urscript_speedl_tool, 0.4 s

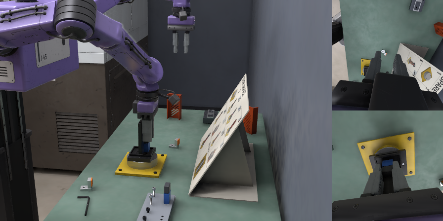R -56 487 1224, 0 100 0, -16 0 -99, 23. L 56 261 1530, -1 100 0, 99 1 -16, 28. Base. Camera 593, 0 31 95, 100 0 0

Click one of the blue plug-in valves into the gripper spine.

speedl(in_tool([0.000, 0.001, 0.020, 0.00, 0.00, 0.00]), a=5) # right
rq_move(254) # right
speedl(in_tool([0.000, 0.000, 0.000, 0.00, 0.00, 0.00]), a=5) # left
rq_move(179) # left
set_base([0.000, 0.000, 0.000])
